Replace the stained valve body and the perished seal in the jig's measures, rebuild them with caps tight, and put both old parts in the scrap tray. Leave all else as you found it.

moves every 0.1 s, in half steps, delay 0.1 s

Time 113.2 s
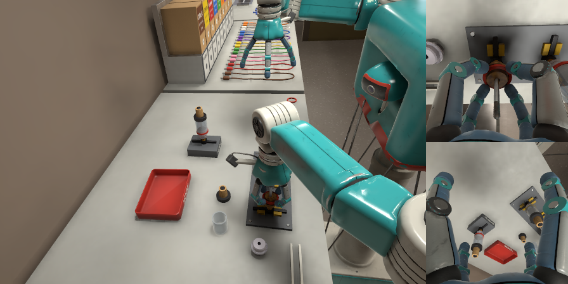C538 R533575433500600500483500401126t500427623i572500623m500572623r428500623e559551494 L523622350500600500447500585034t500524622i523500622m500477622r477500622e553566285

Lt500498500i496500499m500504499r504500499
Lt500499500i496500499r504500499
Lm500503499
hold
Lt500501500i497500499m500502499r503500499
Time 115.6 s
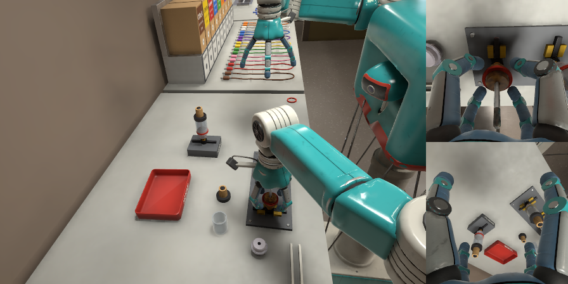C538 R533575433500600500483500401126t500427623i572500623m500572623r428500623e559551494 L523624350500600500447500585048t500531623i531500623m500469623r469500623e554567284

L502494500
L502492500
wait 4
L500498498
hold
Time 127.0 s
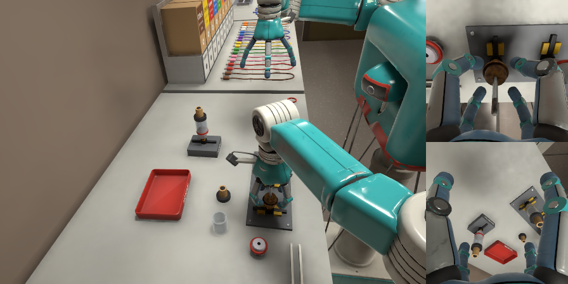C538 R533575433500600500483500401126t500427623i572500623m500572623r428500623e559551494 L523623350500600500447500584049t500531623i531500623m500469623r468500623e553567285

L502510500
L502502500
hold
hold
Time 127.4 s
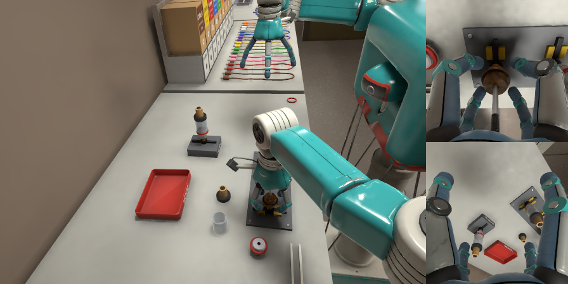C538 R533575433500600500483500401126t500427623i572500623m500572623r428500623e559551494 L523626350500600500447500585049t500531623i531500623m500469623r468500623e553568285

Lt500494500i494500500m500506500r505500500
Lt500488500i488500500m500512500r512500500
Lt500488500i488500500m500512500r512500500
Lt500494500i494500500m500505500r507500500
Lt500500499i500500499m500500499r505500500
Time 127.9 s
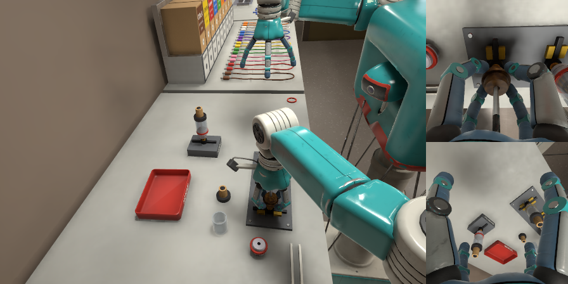C538 R533575433500600500483500401126t500427623i572500623m500572623r428500623e559551494 L523626350500600500447500585028t500520624i521500624m500479624r479500623e553568285

Lt500497498i495500498m500505498r504500498
Lt500492497i490500496m500511496r508500496
Li489500496m500511496r508500496
Lt500496499i494500498m500506498r504500498
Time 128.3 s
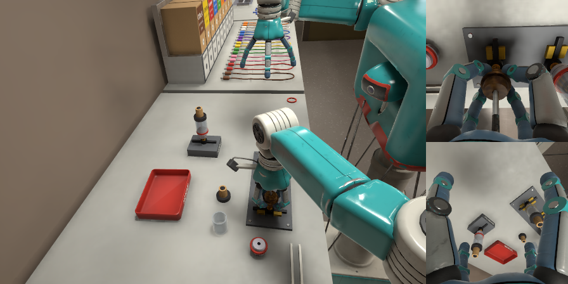C538 R533575433500600500483500401126t500427623i572500623m500572623r428500623e559551494 L523626350500600500447500585021t500517622i518500622m500482622r484500621e553568285

Li494500498m500506498
Lr504500499
Lt500496498
Lr505500498
L502494500i493500497m500507497
L502490498
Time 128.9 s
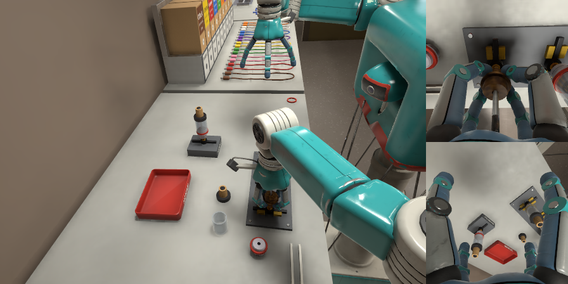C538 R533575433500600500483500401126t500427623i572500623m500572623r428500623e559551494 L523626350500600500447500585021t500517622i518500622m500482622r484500621e553568285

L500486498
L500482498
L500478498
L503476496
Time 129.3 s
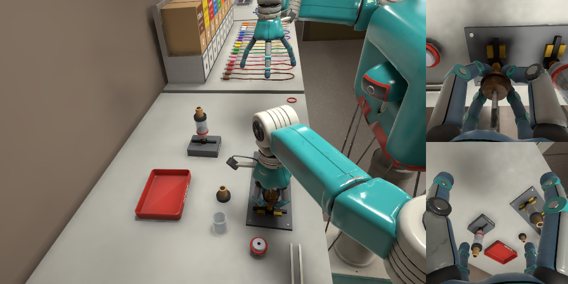C538 R533575433500600500483500401126t500427623i572500623m500572623r428500623e559551494 L523623350500600500447500585021t500517622i517500622m500482622r484500621e553566284

L502478498
L502478500
L500478500
L500482500
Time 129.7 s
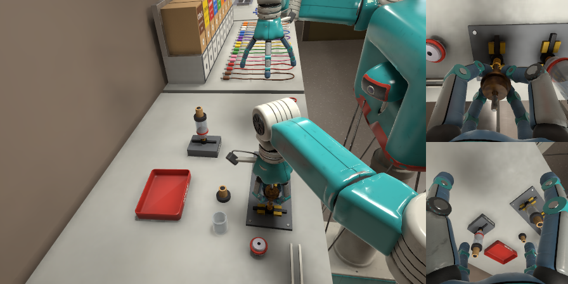C538 R533575433500600500483500401126t500427623i572500623m500572623r428500623e559551494 L523619350500600500447500585021t500517622i517500622m500482622r484500621e554565284

L502488500
L502492500
hold
hold
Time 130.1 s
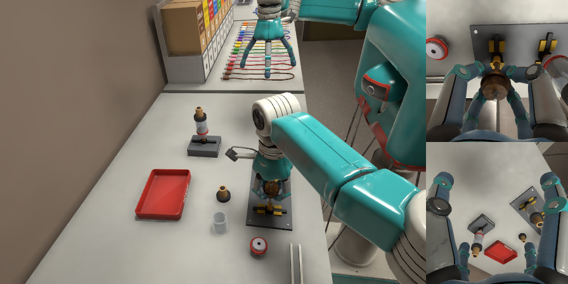C538 R533575433500600500483500401126t500427623i572500623m500572623r428500623e559551494 L523617350500600500447500585021t500517622i517500622m500482622r484500621e553564284

hold
L502494500
L502490498
L502484498
L502480500
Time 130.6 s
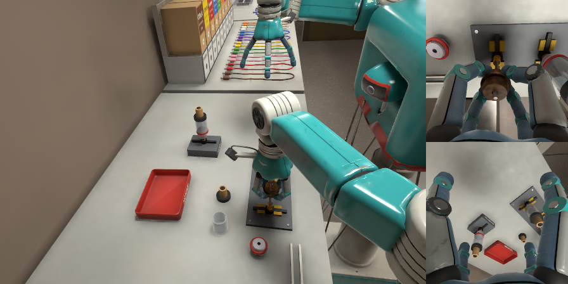C538 R533575433500600500483500401126t500427623i572500623m500572623r428500623e559551494 L523616350500600500447500585021t500517622i517500622m500482622r484500621e554563284

L502476500
L502474500i493499497m500508496r505499498
L502472500
L504470501
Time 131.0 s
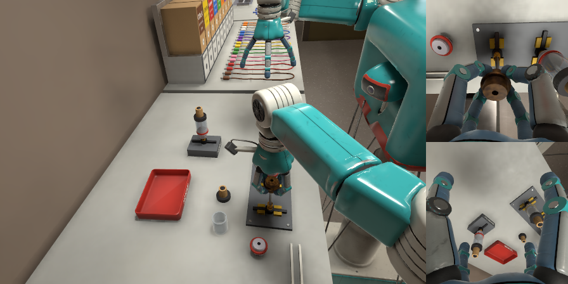C538 R533575433500600500483500401126t500427623i572500623m500572623r428500623e559551494 L523611350500600500447500585021t500517622i517500622m500483622r484500621e553561284

L504470501
L502472500
L500474500
L500478500
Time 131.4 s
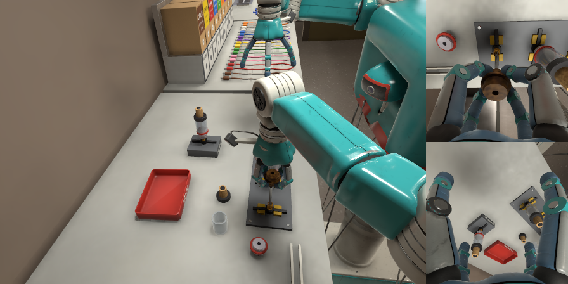C538 R533575433500600500483500401126t500427623i572500623m500572623r428500623e559551494 L523606350500600500447500585021t500517622i517500622m500483622r484500621e553559285

L500484500
L502488500
L502492500
hold
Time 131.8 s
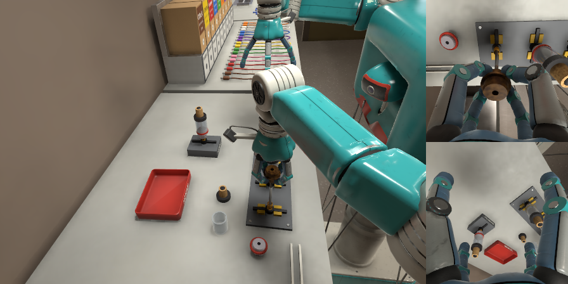C538 R533575433500600500483500401126t500427623i572500623m500572623r428500623e559551494 L523604350500600500447500585021t500517622i517500622m500483622r484500621e553558285

hold
L494498501
L484498501
L473498504500500502500
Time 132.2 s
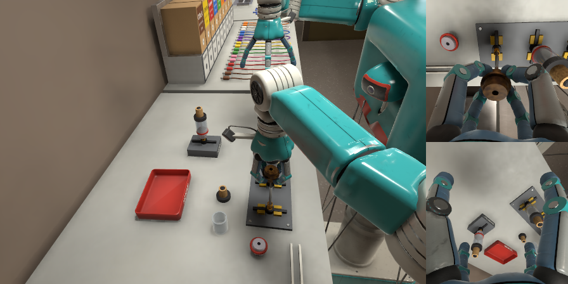C538 R533575433500600500483500401126t500427623i572500623m500572623r428500623e559551494 L521604350500600500447500585021t500517622i517500622m500483622r484500621e552558286

L465498506
L454500509501500506500
L443500511503500509500
L433502511502500511500
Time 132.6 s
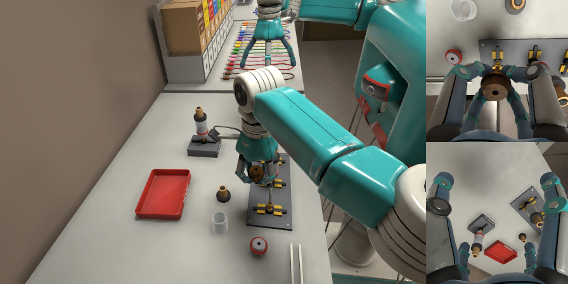C538 R533575433500600500483500401126t500427623i572500623m500572623r428500623e559551494 L511605352497600501447498585021t500517622i517500622m500483622r484500621e549560290

L425504512500500510500
L423504514500500510500
L423500514502500512500
L423498512502500512500
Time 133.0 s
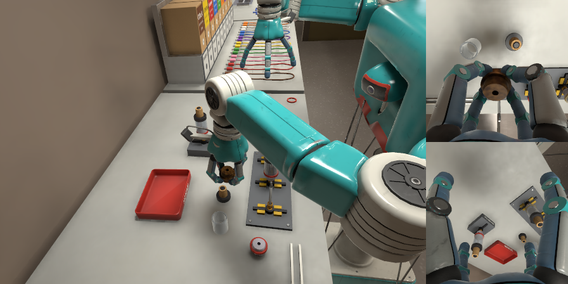C538 R533575433500600500483500401126t500427623i572500623m500572623r428500623e559551494 L494606355489599502447493584021t500517622i517500622m500483622r484500621e544562297

L423498512502500512500
L423504512502500512500
L423504512502500512500
L423504510502500512500i494499498m499507497r505499498
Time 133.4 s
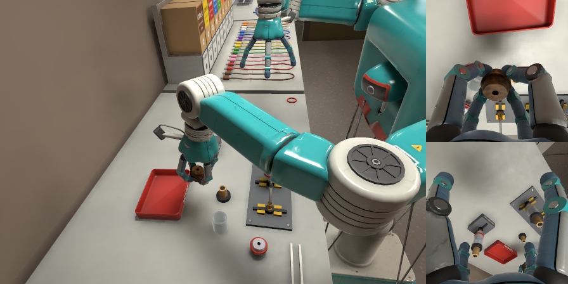C538 R533575433500600500483500401126t500427623i572500623m500572623r428500623e559551494 L476608358481598503448487584021t500517622i517500622m500483622r484500621e539563307

L423504510502500512500
L423508512502500512500
L427514512500500510500i494499498m499507497r505499498
L437532512501500506500i494499498m499508497r505499498
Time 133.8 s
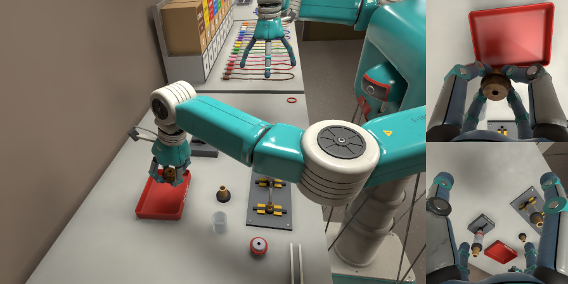C538 R533575433500600500483500401126t500427623i572500623m500572623r428500623e559551494 L459610360474596504449483584021t500517622i517500622m500483622r484500621e535564320

L452552510i494499497m499508497r505499498
L473560506i494499497m499508496r505499498
L491558505500500502500i494499497m499508496r505499498
L500550502i494499498m499507497r505499498
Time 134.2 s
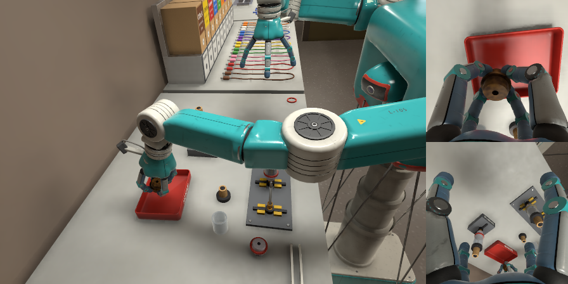C538 R533575433500600500483500401126t500427623i572500623m500572623r428500623e559551494 L452622362473596505449482584020t500517622i517500622m500483622r484500621e534569331

L504540503i494499498m499507497r505499498
L504528503i494499498m499507497r505499498
L504520501i494499498m499507497r505499498
L502510498i494499498m499507497r505499498
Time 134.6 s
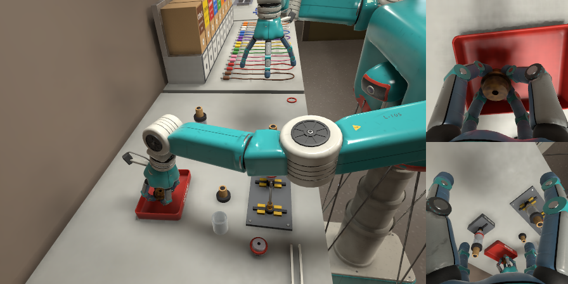C538 R533575433500600500483500401126t500427623i572500623m500572623r428500623e559551494 L452630362473596504449482584020t500517622i517500622m500483622r484500621e534573332

Li494499498m499507497r505499498
Li494499498m499508497r505499498
Li494499497m499508496r505499498
L502496500i494499497m499508496r505499498
L502500500i494499497m499508496r505499498
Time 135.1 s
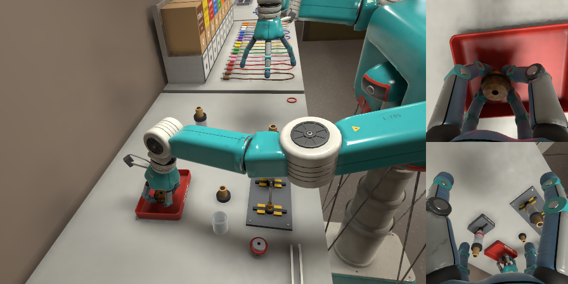C538 R533575433500600500483500401126t500427623i572500623m500572623r428500623e559551494 L452631362473596504449482584020t500517622i517500622m500483622r484500621e534573333

L502506500i494499498m499507497r505499498
L502510500i494499498m498507497r505499498
L502510500i494499498m498507497r505499498
Li494499498m498508497r505499498
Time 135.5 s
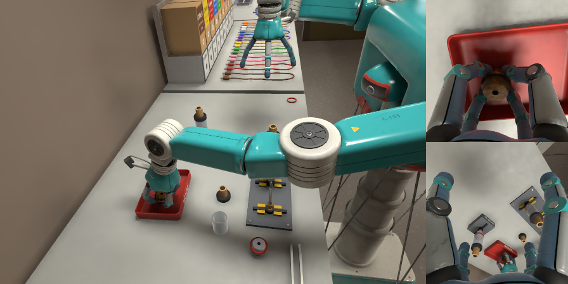C538 R533575433500600500483500401126t500427623i572500623m500572623r428500623e559551494 L452632362473596505449482584020t500517622i517500622m500483622r484500621e534574333

Li494499498m498508497r505499498
Li494499498m498508497r505499498
Li494499497m498508496r505499498
Lt500497499i495499498m499506497r504499498
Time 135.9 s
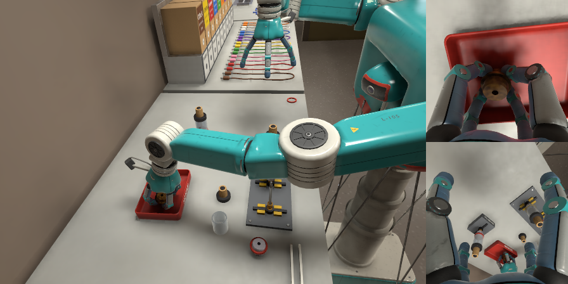C538 R533575433500600500483500401126t500427623i572500623m500572623r428500623e559551494 L452633362473596505449482584020t500517622i517500622m500483622r484500621e534574333

Lt500499499i498500499m500502499r501500499
Lt500501500i501500500m500499500r499500500
Lt500502500i502500500m500498500r498500500
Lt500503500i503500500m500497500r497500500
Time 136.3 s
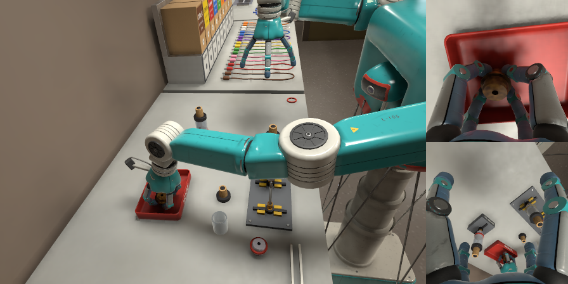C538 R533575433500600500483500401126t500427623i572500623m500572623r428500623e559551494 L452633362473596505449482584024t500518622i519500622m500481622r483500621e534574333

Lt500504500i504500500m500496500r496500500
Lt500508500i508500500m500492500r492500501
Lt500507501i508500501m500493501r492500502
Lt500505501m500494501r493500501
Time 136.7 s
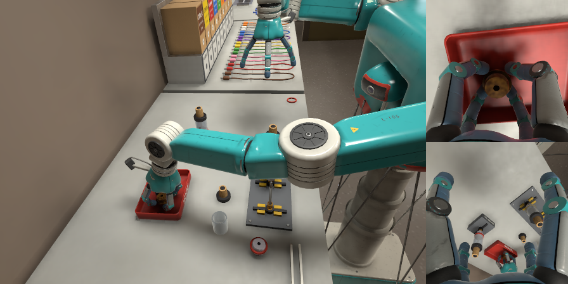C538 R533575433500600500483500401126t500427623i572500623m500572623r428500623e559551494 L452633362473596505449482584038t500526622i525500622m500475622r476500622e534574333

Lt500503501r496500501
hold
hold
L504490499t500505500i506500500m500494500r494500500
L505480497t500505500
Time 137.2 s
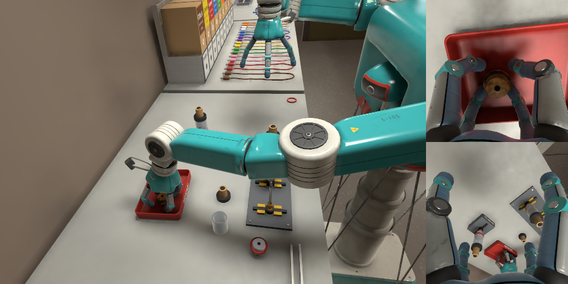C538 R533575433500600500483500401126t500427623i572500623m500572623r428500623e559551494 L452633362473596505449482584046t500530623i529500623m500471623r471500623e534574333

L507470497t500504500
L510460500
L512448500
L517440495
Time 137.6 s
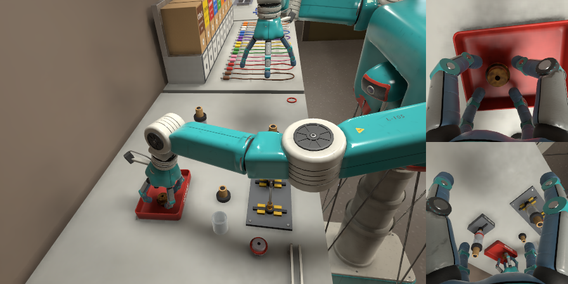C538 R533575433500600500483500401126t500427623i572500623m500572623r428500623e559551494 L454625362473596504449482584054t500533623i534500623m500466623r466500623e534570328

L531442485499500496500
L547450475499500492500
L560464465499500492500
L568482456498500489500
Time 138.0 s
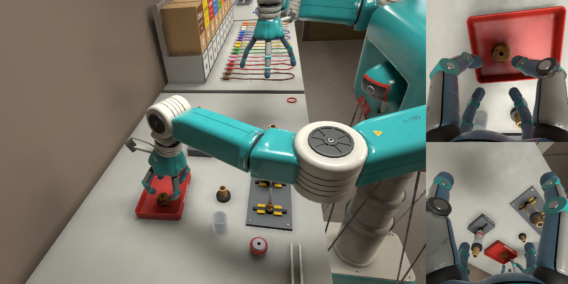C538 R533575433500600500483500401126t500427623i572500623m500572623r428500623e559551494 L463615357476597504449484584054t500534623i534500623m500466623r466500623e536566315

L571492451498500488500
L573494451500500488500
L572494455500500490500
L572496459498500489500
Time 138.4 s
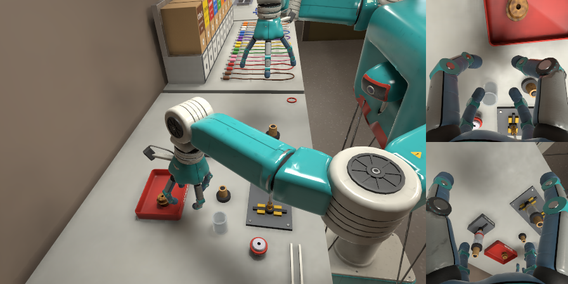C538 R533575433500600500483500401126t500427623i572500623m500572623r428500623e559551494 L478614347484599503447489584054t500534623i534500623m500466623r466500623e543565299

L569494461498500488500
L569492461498500488500
L570490459498500489500
L572492459498500489500
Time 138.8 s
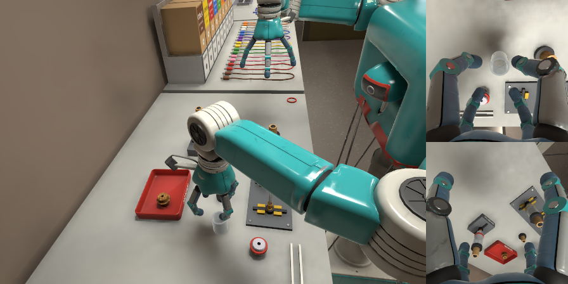C538 R533575433500600500483500401126t500427623i572500623m500572623r428500623e559551494 L493613338492600501447495585054t500534623i534500623m500466623r466500623e550563288

L570492459500500488500
L565496460500500490500
L563512460499500492500
L559528463499500494500
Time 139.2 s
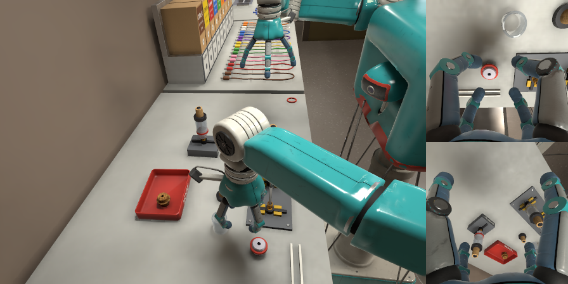C538 R533575433500600500483500401126t500427623i572500623m500572623r428500623e559551494 L508614329499600500447499585054t500534623i534500623m500466623r466500623e560560278

L539544474
L516552488
L503548496
L498538502
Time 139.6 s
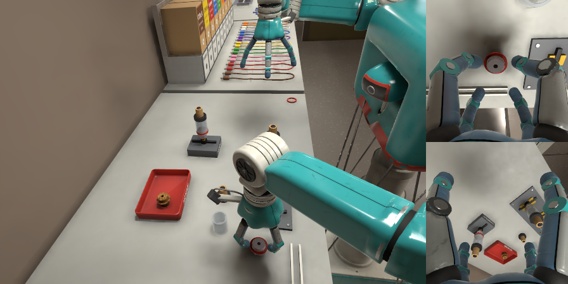C538 R533575433500600500483500401126t500427623i572500623m500572623r428500623e559551494 L512624326500600500447500585054t500534623i534500623m500466623r466500623e564563275

L498528502
L500520500
L502510498
hold
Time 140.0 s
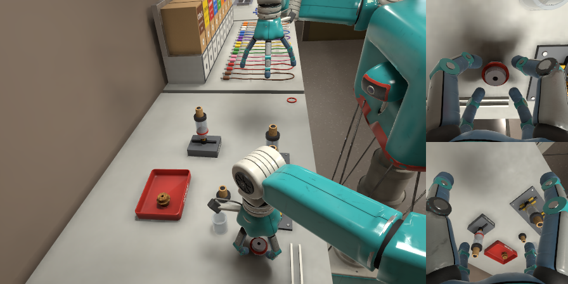C538 R533575433500600500483500401126t500427623i572500623m500572623r428500623e559551494 L512630326500600500447500585054t500534623i534500623m500466623r466500623e563565275

hold
L502496500
hold
L502500498
L502504498
L502506498
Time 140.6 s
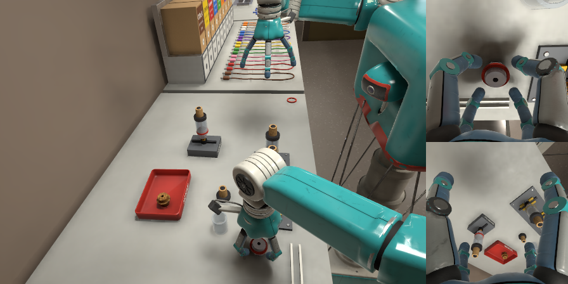C538 R533575433500600500483500401126t500427623i572500623m500572623r428500623e559551494 L512631326500600500447500585054t500534623i534500623m500466623r466500623e563566275

L502508498
L502510498
L502510498
L502508498
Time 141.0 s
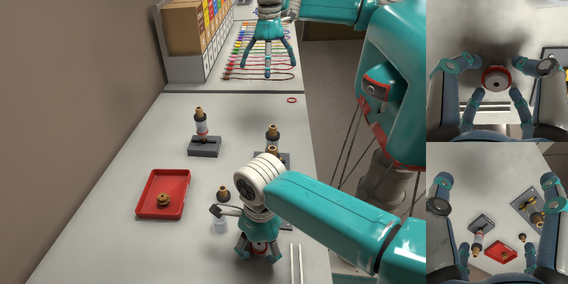C538 R533575433500600500483500401126t500427623i572500623m500572623r428500623e559551494 L512633325500600500447500585054t500534623i534500623m500466623r466500623e563567275

L502504500
L502500500
hold
hold
Lt500496500i496500500m500504500r504500500
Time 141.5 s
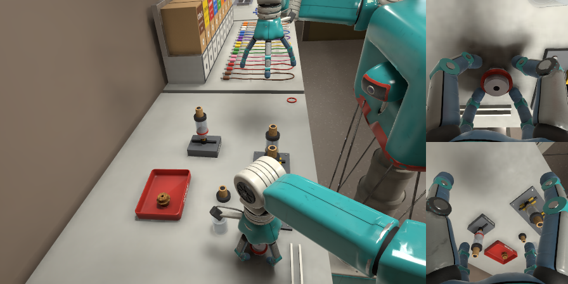C538 R533575433500600500483500401126t500427623i572500623m500572623r428500623e559551494 L512635325500600500447500585054t500533623i534500623m500466623r466500623e563567275

Lt500488500i488500500m500512500r512500500
Lt500488500i488500500m500512500r512500500
Lt500487500i488500500m500512500r512500500
Lt500495500
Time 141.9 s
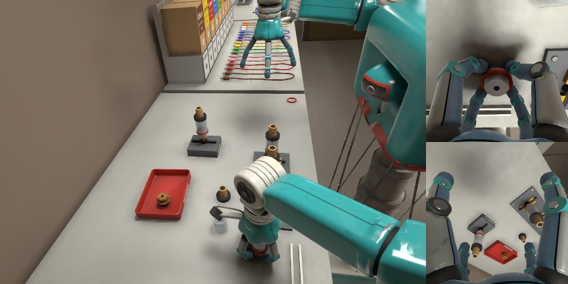C538 R533575433500600500483500401126t500427623i572500623m500572623r428500623e559551494 L512635325500600500447500585030t500521624i523500623m500477624r478500623e563567275

Lt500497498i495500498m500505498r505500498
Lt500493496i490500495m500511495r510500495
hold
Li493500497m500507497r507500497
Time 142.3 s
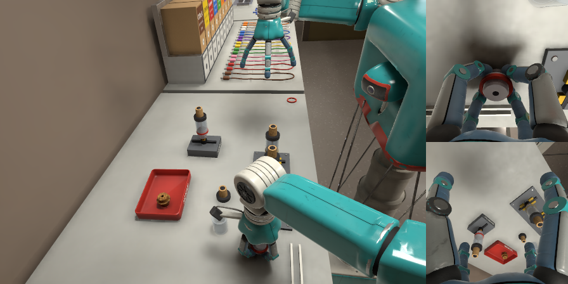C538 R533575433500600500483500401126t500427623i572500623m500572623r428500623e559551494 L512635325500600500447500585021t500517622i517500621m500482622r483500621e563567275

Li494500498r506500498
Lt500496499
hold
hold
L502492500
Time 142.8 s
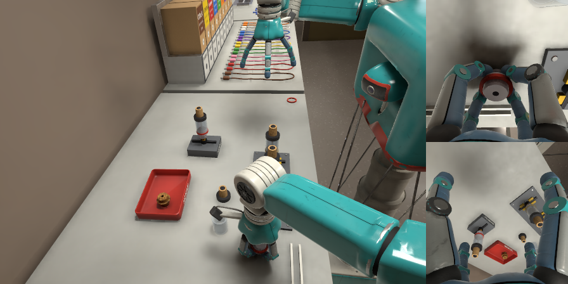C538 R533575433500600500483500401126t500427623i572500623m500572623r428500623e559551494 L512634325500600500447500585021t500517622i517500622m500482622r483500622e563567275

L502484500
L502474498
L502466498
L500460500
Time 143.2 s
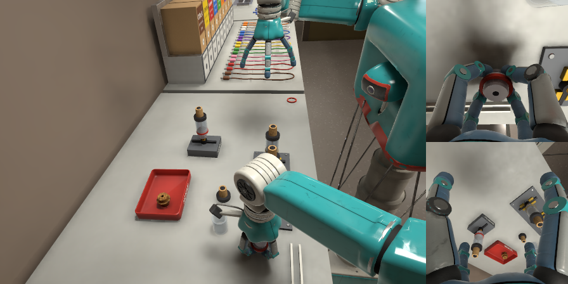C538 R533575433500600500483500401126t500427623i572500623m500572623r428500623e559551494 L513631325500600500447500585021t500517622i517500622m500482622r483500622e564565275

L498454500
L502448498
L504442499
L504438499
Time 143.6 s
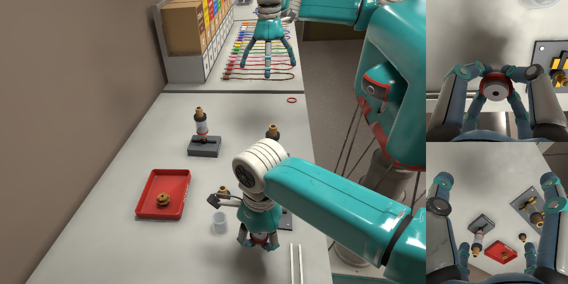C538 R533575433500600500483500401126t500427623i572500623m500572623r428500623e559551494 L512622325500600500447500585021t500517622i517500622m500482622r483500622e564561274

L502438500i493501497m500506498r507501497
L502440502
L504440503
L506440503e499472504
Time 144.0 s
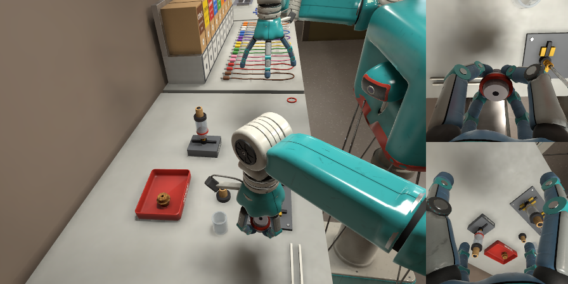C538 R533575433500600500483500401126t500427623i572500623m500572623r428500623e559551494 L513609325500600500447500585021t500516622i517500622m500482622r483500622e564556274

L507444509
L511462530
L518482550i493501497r507501497
L521492556i493501497r507501497
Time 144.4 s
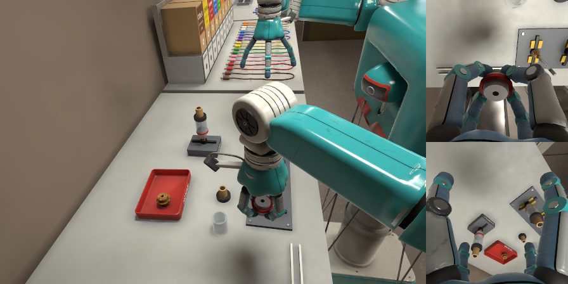C538 R533575433500600500483500401126t500427623i572500623m500572623r428500623e559551494 L514600330500600500447500585021t500516622i517500622m500482622r483500622e562553277

L524496553i493501497r507501497
L526496551i493501497r507501497
L526498553i493501497r507501497
L522498548i493502497r507502497
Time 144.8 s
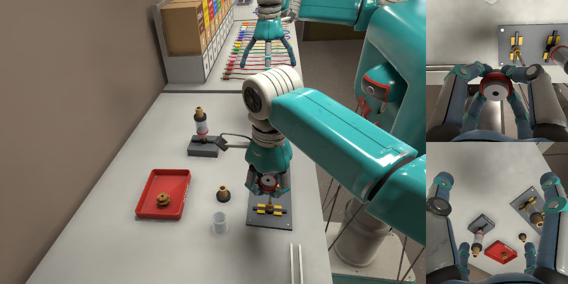C538 R533575433500600500483500401126t500427623i572500623m500572623r428500623e559551494 L519600341500600500447500585021t500516622i517500622m500482622r483500622e557555281

L520500540i493502497r507502497
L516506529i493502497r507502497
L509514518i493502497r507502497
L505516507i493502497r507502497
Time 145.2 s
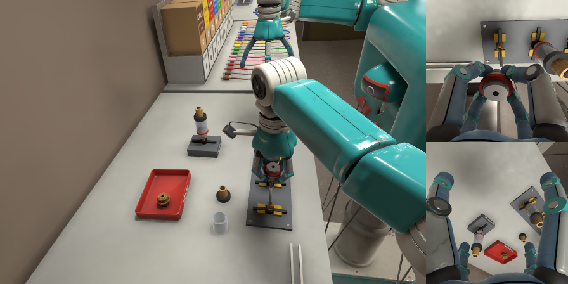C538 R533575433500600500483500401126t500427623i572500623m500572623r428500623e559551494 L523601349500600500447500585021t500516622i517500622m500482622r483500622e554556284

L502512500i493502497m500505498r507502497
L500504498i493502497r507502497
L500500500i493502497r507502497
Li493502497r507502497
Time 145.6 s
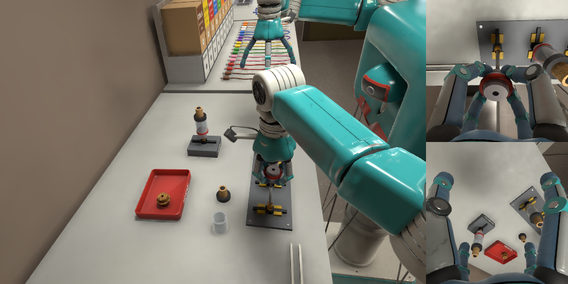C538 R533575433500600500483500401126t500427623i572500623m500572623r428500623e559551494 L523604350500600500447500585021t500516622i517500622m500482622r483500622e553558284

Li493502496r507502496
Li493502496r507502496
L502496500498500500500i493502497r507502497
L502498500i493502497r507502497
L500500502496500497500i493502497r507502497
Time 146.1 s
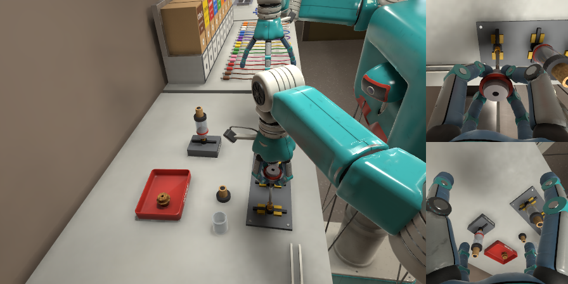C538 R533575433500600500483500401126t500427623i572500623m500572623r428500623e559551494 L523604350500600499447501585021t500516622i517500621m500482622r484500621e553558285

L500502502494500497500i493502497r507502497
L500502502i493502497r507502497
L500500500496500497500i493502497r507502497
L502498500i493502497r507502497
